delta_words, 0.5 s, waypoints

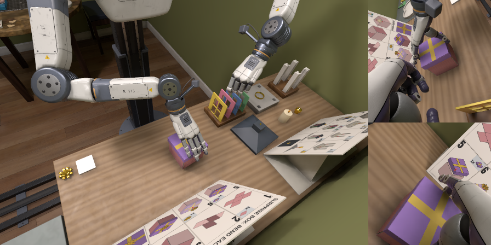R 56 591 366, -4 100 4, 65 6 -76, 96, tips 15 0 124, 26 138 104, 4 122 123, -16 137 106, -34 114 95. L 228 467 510, 0 100 0, 70 0 71, 15, tips 17 -25 106, 17 -68 108, 6 -44 74, -10 -40 66, -22 -39 60. Camera 687, 6 80 60, 100 -8 0

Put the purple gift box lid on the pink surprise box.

R down 7 away 1t500503501i500500500m500496501r500500500l500501499 L right 0 open 1t500500500i500500500m500500500r500499500l501500500
